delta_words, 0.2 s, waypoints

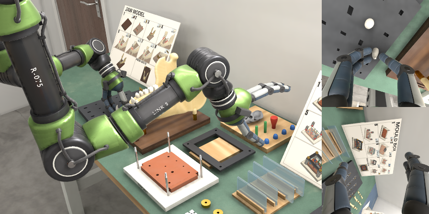R 216 548 883, 81 48 34, 41 -87 27, 126, tips 0 -75 146, 12 74 147, -12 74 147. L -242 768 1372, 0 100 0, 82 0 -57, 17, tips 0 17 145, 12 -17 147, -12 -16 147. Base. Camera 809, -5 49 87, 100 10 0

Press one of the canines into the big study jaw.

R right 0t500500500i500500500m500500500 L down 1 open 1t500500500i500500500m500499500 B500500500
